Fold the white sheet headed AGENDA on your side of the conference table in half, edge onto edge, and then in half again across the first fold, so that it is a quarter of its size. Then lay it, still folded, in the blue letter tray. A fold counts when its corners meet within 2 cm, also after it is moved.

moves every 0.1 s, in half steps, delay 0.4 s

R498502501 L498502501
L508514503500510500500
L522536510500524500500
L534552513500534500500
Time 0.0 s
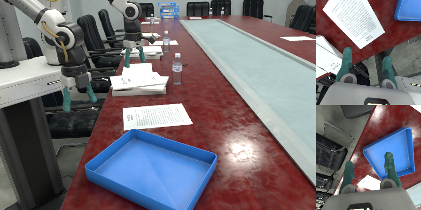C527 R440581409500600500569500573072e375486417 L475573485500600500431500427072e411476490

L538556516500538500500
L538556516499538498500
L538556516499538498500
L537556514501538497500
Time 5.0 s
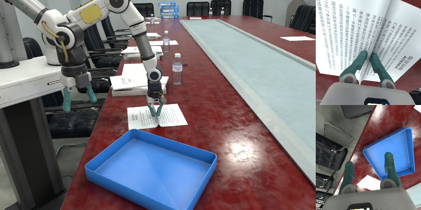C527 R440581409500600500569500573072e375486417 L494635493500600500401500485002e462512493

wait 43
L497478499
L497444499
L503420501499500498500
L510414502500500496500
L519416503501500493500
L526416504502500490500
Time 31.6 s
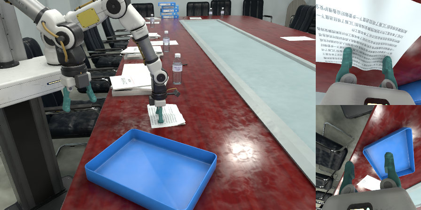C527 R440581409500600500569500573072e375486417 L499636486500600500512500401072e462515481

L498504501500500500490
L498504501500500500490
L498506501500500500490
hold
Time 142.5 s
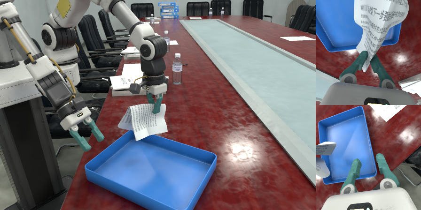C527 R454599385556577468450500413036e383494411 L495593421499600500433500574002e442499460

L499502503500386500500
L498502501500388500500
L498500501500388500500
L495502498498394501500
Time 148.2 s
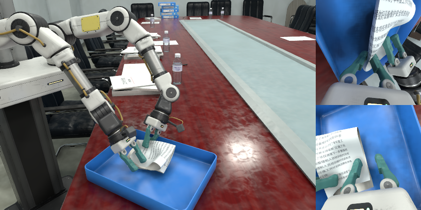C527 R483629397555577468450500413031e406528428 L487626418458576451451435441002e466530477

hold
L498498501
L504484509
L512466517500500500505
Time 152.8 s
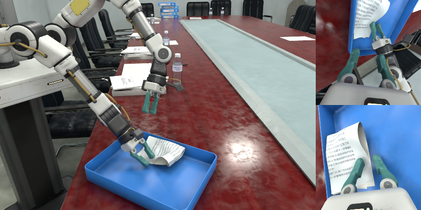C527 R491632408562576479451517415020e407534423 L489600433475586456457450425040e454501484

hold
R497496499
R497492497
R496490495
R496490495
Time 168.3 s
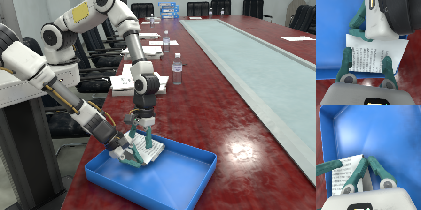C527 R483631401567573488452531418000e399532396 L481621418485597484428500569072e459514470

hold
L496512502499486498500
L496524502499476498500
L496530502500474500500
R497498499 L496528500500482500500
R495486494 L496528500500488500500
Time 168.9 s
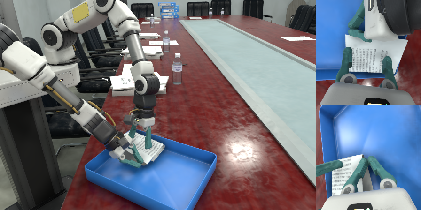C527 R483631401567573488452531418000e400532396 L481621418484597484428499570072e459514470

R490472483 L496528500
R481470458 L497528499500496500500
R476478436 L497526499
R476494427e463504442 L497518499500498500500
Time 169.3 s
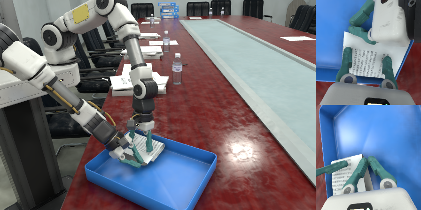C527 R483631401567573488452531418000e399532396 L481626418487597482418499558072e459516469

R482506436e464520444 L499508498
R489508461e477520464 L505502487499498498500
R495504485 L511500475501496497500
L516500467
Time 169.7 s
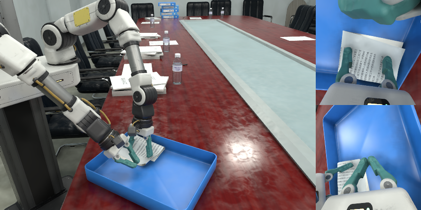C527 R480625393567573488452531418000e396527391 L481632418487597482416499555072e460520467

R498502501 L515500465502496499500
L514500463500496500500
L515502465500496500500
L515502465500496500500
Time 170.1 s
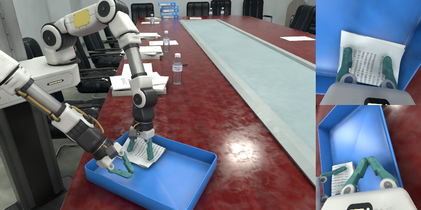C527 R478626385567573488452531418000e391530384 L482633415488598482416500554072e460521466

L514502468501496497500
L508500479
hold
hold
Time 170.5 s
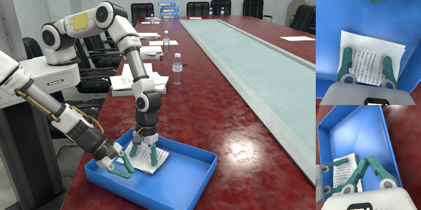C527 R478626385567573488452531418000e391530384 L485633408488598482414499552072e459525461

hold
L502504505
L508508512
L512508523
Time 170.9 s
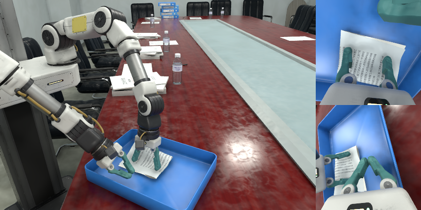C527 R478626385567573488452531418000e391530384 L487633403490598483413500550072e458528458

L516506530
L518504536
L518504536
L516504532
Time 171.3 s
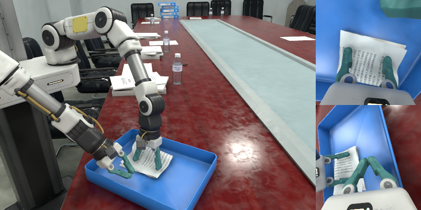C527 R478626385567573488452531418000e391530384 L488633405490598482413500550072e459528459

L512504527
L511502526
L512502527
L514504527
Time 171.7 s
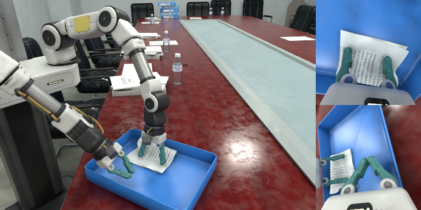C527 R478626385567573488452531418000e391530384 L492634412490598482413500550072e461528463

L513504525
L507502516
hold
hold
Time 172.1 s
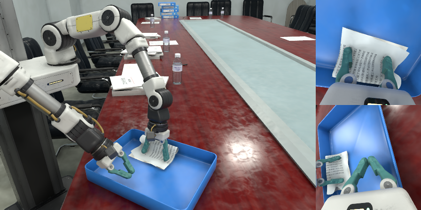C527 R478626385567573488452531418000e391530384 L495634417490598482413500550072e462528466

hold
L498498501502500499500
L498494501504500498500
L500492500504500498500
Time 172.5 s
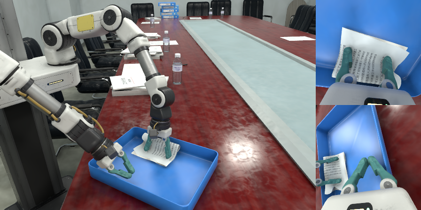C527 R478626385567573488452531418000e391530384 L496634419490598482413500550072e463528468

L501492502503500497500
L503494507505500496500
L507498515506500495500
L507502516507500497500
L508502518507500497500
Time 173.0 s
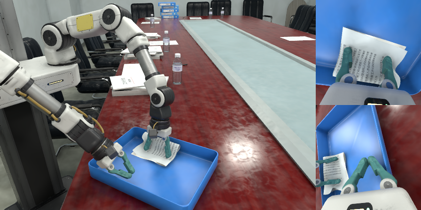C527 R478626385567573488452531418000e391530384 L496633419490598484413499550072e462527467

L508502518509500496500
L508502518506500495500
L505502511505500496500
hold
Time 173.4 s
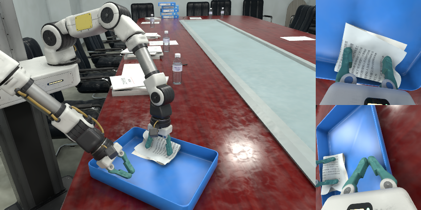C527 R478626385567573488452531418000e391530384 L498632421493599488413500550072e462525466

hold
hold
L496496495498500501500
L491494489496500502500
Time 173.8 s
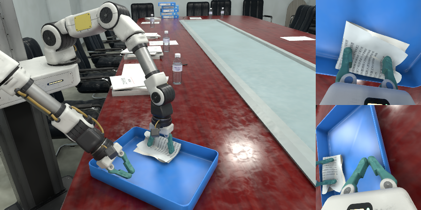C527 R478626385567573488452531418000e391530384 L499632424495600492413500550072e461525466

L489492485495500502500
L489492485495500504500
L492488488
L493484490496500502500
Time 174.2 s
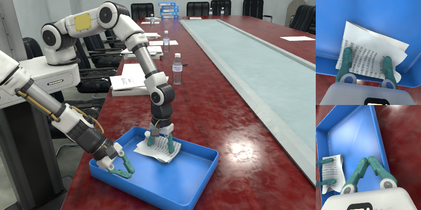C527 R478626385567573488452531418000e391530384 L499632424495600492413500550072e461525465

L492482492495500502500
L492482492495500502500
L494482492495500502500
L494482492
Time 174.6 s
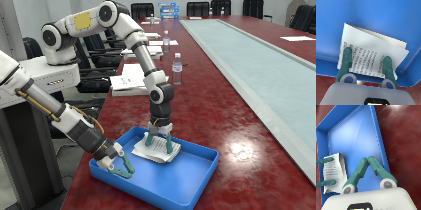C527 R478626385567573488452531418000e391530384 L497630421493599490413499550072e461524466

L495480494496500502500
L496478495497500503500
L497476497497500503500
L497476499496500502500
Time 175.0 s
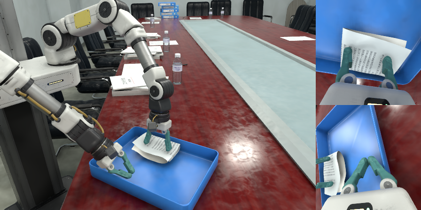C527 R478626385567573488452531418000e391530384 L496626419492599486413500550072e461521467

L497476499496500502500
L497478497
L497486499498500501500
hold
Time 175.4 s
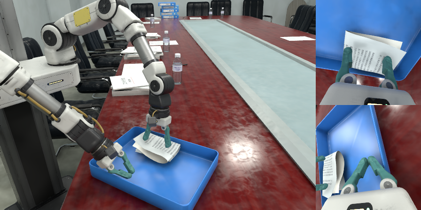C527 R478626385567573488452531418000e391530384 L496621418490598484413499550072e460519468

L498500501
hold
hold
R518474527 L508478518512500492492
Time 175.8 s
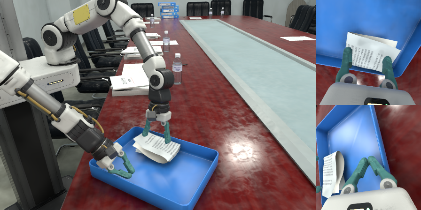C527 R478626385567573488452531418000e391530384 L496617418490598482413500550072e459516470

R537450554 L517456538525500487476
R550438574 L522440554528500483500
R552450578 L517440554523492488500
R554468581 L510460537515456493500
R551488580 L503484516506416499500
R542510565 L499498503503392501500
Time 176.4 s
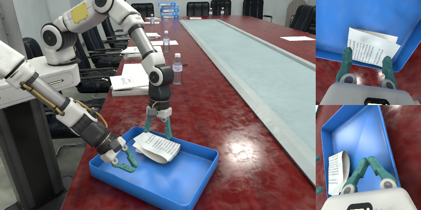C527 R481622389567573489452531418000e393526388 L497613421494599490413500550069e457512469

R528528544 L498500501502388499500
R513542525 L497500499502386499500
R506548513 L497500499500386500500
R501548506 L498500501500386500500
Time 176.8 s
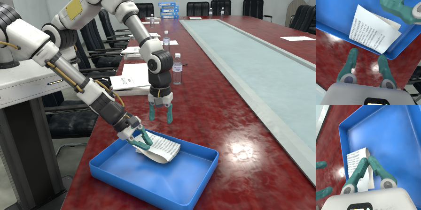C527 R492615405567573489452531418000e401522407 L500605428500600500403500524048e452505467

R500546504 L498500501498394501500
R499544503 L493502499489430509500
R498542501 L489506496476470515500
R498532501 L489508496469492518500
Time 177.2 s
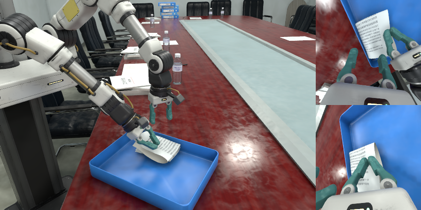C527 R496622411567573488452531418000e405530413 L500605428500600500414500449048e449505462

R497520499 L490506493466498517500
R488508488 L489506494468500516500
R476504476 L489506494468500516500
R470502467 L489504494466498517500
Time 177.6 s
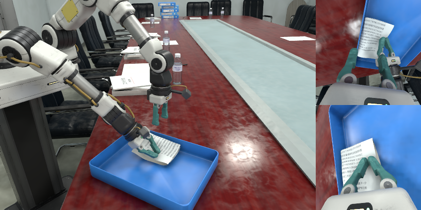C527 R497631412567573488452531418000e406538413 L499606428495600492451491413048e449504463

R470502467 L490504493466498517500
R471502469 L489504494466498517500
R471502469 L489504494466498517497
R470502467 L489504496466498517497
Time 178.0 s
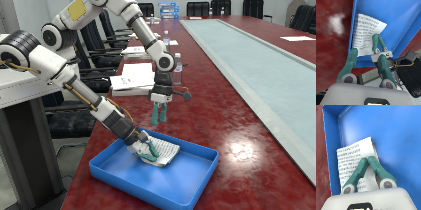C527 R495633410567573488452531418000e405539409 L497607427484594471455466417048e455506472

R471500469 L492502497470498516497
R479496478 L495502498479498512500
R488490488
L496500500
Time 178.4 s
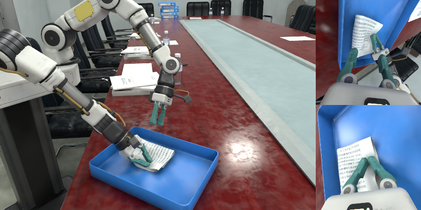C527 R489633404567573488452531418000e402537401 L496608425474582450462443427048e460511481

hold
R498500501
hold
hold
